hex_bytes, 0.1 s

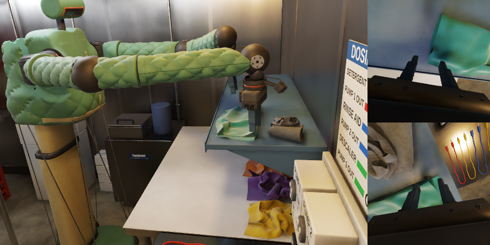R 201 351 891, 2 100 3, -49 3 -87, 41. L 182 306 1194, 13 99 -3, -28 0 -96, 48. Base. Camera 1646, -3 34 94, 100 8 0

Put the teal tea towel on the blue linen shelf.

7E981A8018288507A4B78800800800800800800910800800800
